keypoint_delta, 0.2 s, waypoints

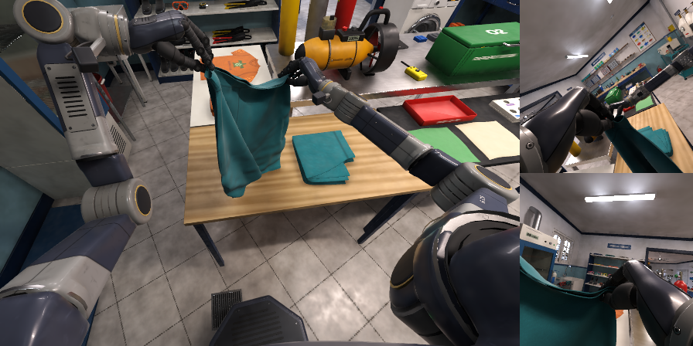R 68 352 634, -72 47 50, -6 -77 64, 0, tips 14 41 125, 22 51 126, 4 51 126, -13 47 122, -27 49 109. L -113 218 442, 58 78 23, -73 62 -29, 0, tips 14 -40 125, 22 -52 126, 3 -50 126, -12 -47 122, -28 -49 109. Base. Camera 1603, -1 80 60, 100 1 0

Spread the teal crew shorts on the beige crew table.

R494480505504511493500510492t505534483i497479490m501489494r500500500l500500500 L498505487502501497502501496t505465483i497520490m502509495r500500500l500499500 B500500500
